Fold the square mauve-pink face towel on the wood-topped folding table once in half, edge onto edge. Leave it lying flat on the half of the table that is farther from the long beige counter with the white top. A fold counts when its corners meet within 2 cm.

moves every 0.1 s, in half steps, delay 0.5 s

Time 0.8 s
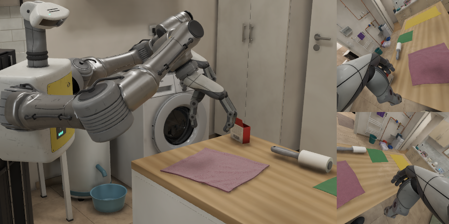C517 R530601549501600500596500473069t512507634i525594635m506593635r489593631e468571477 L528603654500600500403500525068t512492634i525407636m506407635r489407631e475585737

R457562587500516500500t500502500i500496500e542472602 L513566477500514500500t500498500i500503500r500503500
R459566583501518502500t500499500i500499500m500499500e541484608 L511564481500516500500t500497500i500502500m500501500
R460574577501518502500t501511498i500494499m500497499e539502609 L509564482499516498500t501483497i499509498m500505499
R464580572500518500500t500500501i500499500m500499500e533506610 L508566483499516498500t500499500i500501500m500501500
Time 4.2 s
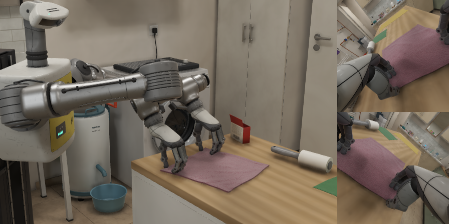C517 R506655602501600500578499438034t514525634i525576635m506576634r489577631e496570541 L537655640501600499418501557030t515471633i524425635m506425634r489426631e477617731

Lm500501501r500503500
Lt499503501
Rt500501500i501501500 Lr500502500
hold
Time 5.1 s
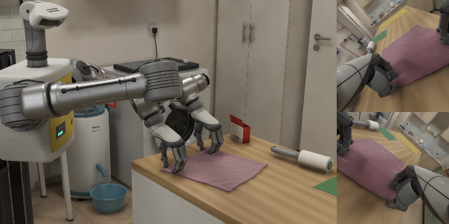C517 R506655602501600499578499438033t514525634i525575636m506575635r489577631e496570542 L537655640500600499418501557019t516467634i524431635m506430634r489434631e477617731

R501504494t501504500i500494500m500496500r500495500 L502502496t502474486i498518492
R502506496t501504500i500494499m500496500r500495500 L504502495t502474486i498519492m499509496r500502500
R502506496t501504500i500494500m500496501r500495500 L504502495t503473486i498520492m499510496r500502500
R501504494t501504500i500495500m500496501r500495500 L504502495t503473486
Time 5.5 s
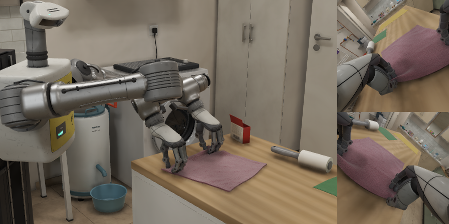C517 R506655601501600499578499437024t515530634i525571636m506571635r489572631e496570541 L537655640500600499418500557001t518454630i524437634m506436633r489435631e477617731

R501504494t501504500i500496500m500496500 L504502495t503473486i498521492r500502500
R502506496t500503499m500499500r500497500 Lt503472485i498522491m500510496
Rt502519493i498489496m500495498r500495500 L502502496t503472485m500511496r500502500
R498502497t504532485i497482492m500491496r500495500 L501500497t503472485
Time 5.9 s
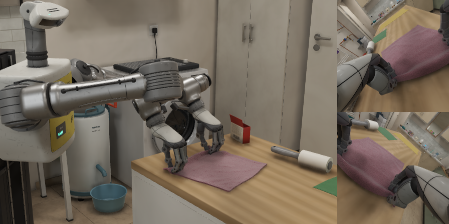C517 R507655601501600500578499437014t516535634i525565635m506566635r489565631e496570540 L538655639500600500418500557000t518453630i524436634m506437633r489438631e478617730

R498494497t504533483i497480491m499491496 L501494497t503471485i492519492m500511496r500502500
R501486497t503530485i497481491 L501484497t503472485
R504474495t503527487i496483492m499493497r500499500 L504472495t503474487r500502500
R506464491t502523490i495485494 L506462494t502477489i494519493m499511496
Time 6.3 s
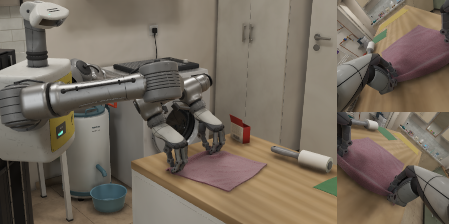C517 R508655600501600500578499438005t517539634i525560635m506561634r489561632e496570539 L539655639500600499418500557000t518452630i529438634m506438634r489440631e479617729

R507458488t502520492i495486495m500494498r500499500 L508458490t502481491i495517493m499509496
R506464491t501517493i497487495m500495498 L508464490t501483493i495515494m500508497r500501500
R506480494t501514495i497488496m500496499r500499500 L504478492t501487495i496513495r500502500
R501494497t500509497i499491497m500497499r500498500 Lt500490497i497511496m500506498
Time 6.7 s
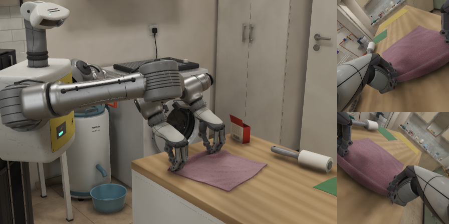C517 R509653600500600500578500438000t518545632i528559635m506560634r489556631e496569538 L540653638500600500418500557000t518452631i528437635m507439635r489443631e479617729

Rt500506499i499493498m500498500 Lt500493498i498510497m500505498
Rt500504499i499494498 Lt500495498i498509497
Rt500502499i499495498 Lt500496499i498508497m500504498
Rt500502499 Lt500498500i498507498
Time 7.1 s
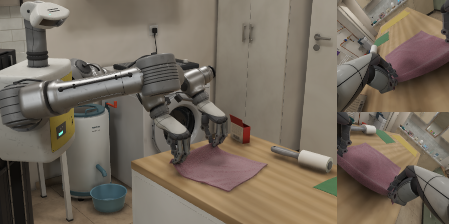C517 R510646598500600500578500438000t518545633i525560636m506560634r489555632e495564535 L542646637500600500418500557000t518453632i526437636m506439635r489444631e482613727

Rt500501500i499496499m501499500 Lt500499500i499506498
R496500498t500501500
Lt500499500i499505499m500503499
Rt500501500 Lt500499500i499503499
Lt499500500
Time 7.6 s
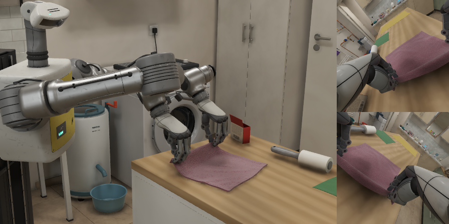C517 R510646598500600500578500438001t517542634i525560636m506559635r489554632e494564535 L542646637500600500418500557000t518454633i525437636m506439636r489446631e483613727

R499496498r500499500 L499496498
R508482490500498500500 L509482492500498500500e513502487
R521462481500494500500 L521462484500494500500t500499500e527494475
R537452468 L534452472i500501500
R549456458 L544456466502498499500t500499500m500501500
R560470453 L554470459
R563488451 L560486457r500501500
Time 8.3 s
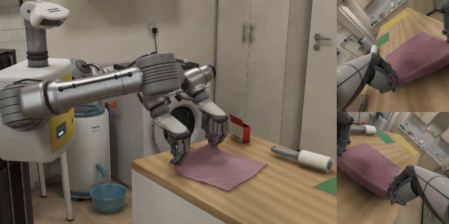C517 R511646598500600500578500438002t517540635i525559636m507559636r489553632e494564535 L542646637500600500418500557002t517458634i525440635m506441635r489446631e483613727

R565508449 L560506457
R563522451 L558524457
R558536454 L554536459
R553544457 L550544464
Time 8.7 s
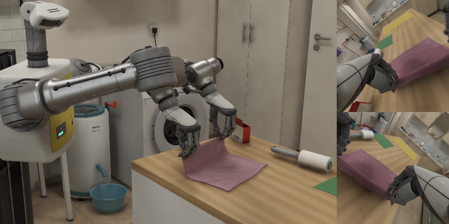C517 R519637591500600500580500440002t517540635i525559636m507559636r489553632e492559527 L550637631499600500416499555002t517459635i525440636m506441636r489446631e489610720

R543544464 L540542471
R535540469 L532542476e510530462
R523534477 L522534483
R516526484 L516526487
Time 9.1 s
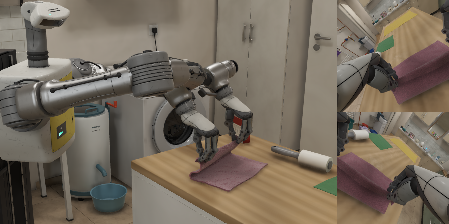C517 R532640582500600500580500440002t517540635i525559636m507559636r489553632e490560519 L562640622499600500416499555002t517459635i525440636m506441636r489446631e497610709

R508516490 L507512493
L502504496
hold
hold
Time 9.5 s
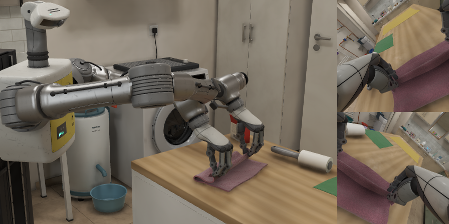C517 R541648575500600500580500440002t517540635i525559636m507559636r489553632e491566515 L571648616499600500416499555002t517459635i525440636m506441636r489446631e501614700

R499500498
Rt499493502i501507502m500509502r499510503 L499498498t498508502i501492502m501492502r499490503
R501498497t495471503i502531504m500526504r499530505 L502498496t495530503i501470504m501473504r499466505
R504498495t493455499i502547500m500548500r500552501 L504496495t493546499i501456501m500452500r500452502
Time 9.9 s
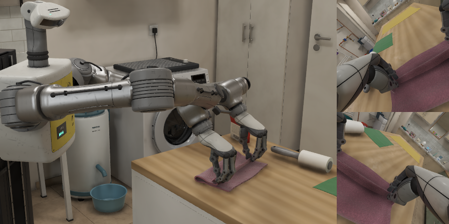C517 R543651573500600500580500440002t517540635i525559636m507559636r489553632e491569514 L572651615500600500416500555002t517459635i525440636m506441636r489446631e501617698

R507498493t494459496i499538498r501548496 L506496491t494541496i499460496m499462498r501455497
R509498489i498525495m499522497r501530495 L509498489i498477495m499479497
R514498486m499510498 L516498487i499490497m500490497r500487497
R518498483m500505499 L517498486m500494499
R521496484 L519496482
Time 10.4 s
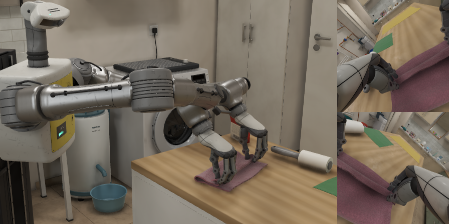C517 R543651573500600500580500440022t515531637i526569639m507570638r488565635e491569514 L573651615500600500416500555023t515469637i526428639m507431638r488433635e501617697

R519492482 L519492482
R516484484 L516482484
R512472489 L511472488
R506454494 L506452494
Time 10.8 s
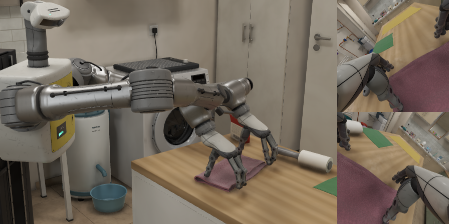C517 R546651571500600500580500440103t509491633i525611635m506609636r489612632e491569513 L575651613500600500416500555101t509509633i524392636m506392636r489389632e503616694

R499438498 L500438500
R487424506 L487424506
R477418516 L477418513e502468511
R466418525 L467416522e497470521
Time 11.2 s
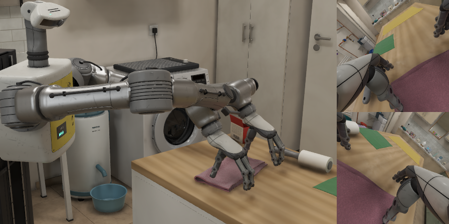C517 R550650568500600500580500440103t509490633i525613635m507612636r489613632e490569511 L580650609499600500416500555103t509510633i525391636m506388636r489387632e505614690

R458424531 L457424529
R452436532 L450436533
R452448532 L450446533
R455462530 L457460529
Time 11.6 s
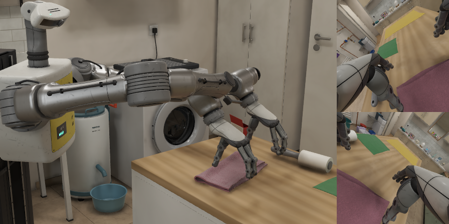C517 R551639567500600500580500440103t509490633i525613635m507612636r489613632e488563510 L580639609500600500416500555103t509510633i525391636m506388636r489387632e506608689

R465474523 L467474522
R481486511 L480486513
hold
hold
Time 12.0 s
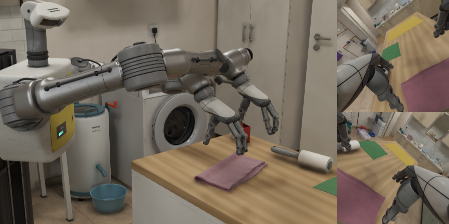C517 R543624573501600500580499440103t509490633i525613635m507612636r489613632e485553512 L572624615501600500416501555103t509510633i525391636m506388636r489387632e505602696

R497500499
L496498498
hold
hold
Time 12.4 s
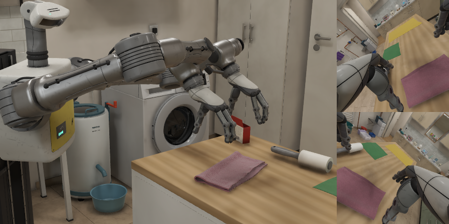C517 R536618578501600500580499440103t509490633i525613635m507612636r489613632e485549514 L566618620501600500416501555103t509510633i525391636m506388636r489387632e503599702

R497498499 L494498499
hold
hold
R497498499
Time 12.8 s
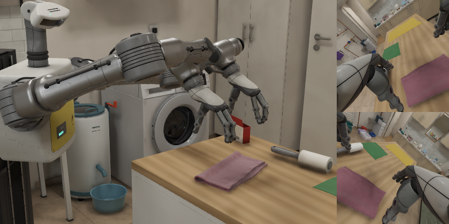C517 R536618578500600500580500440103t509490633i525613635m507612636r489613632e485549514 L566618620500600500416500555103t509510633i525391636m506388636r489387632e503599702

hold
hold
hold
hold
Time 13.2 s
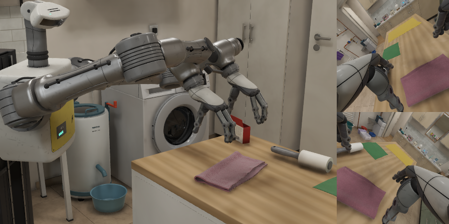C517 R536618578500600500580500440103t509490633i525613635m507612636r489613632e485549515 L565618620500600500416500555103t509510633i525391636m506388636r489387632e502599702

hold
hold
hold
hold
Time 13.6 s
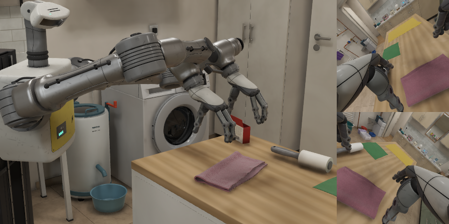C517 R536618579500600500580500440103t509490633i525613635m507612636r489613632e485549515 L565618620500600500416500555103t509510633i525391636m506388636r489387632e503599702

hold
hold
hold
hold
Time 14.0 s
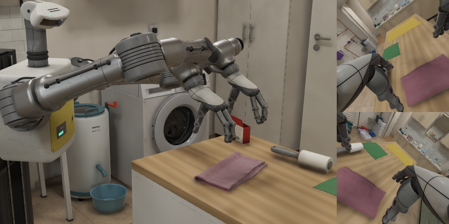C517 R536618579500600500580500440103t509490633i525613635m507612636r489613632e485549515 L565618620500600500416500555103t509510633i525391636m506388636r489387632e503599702

done
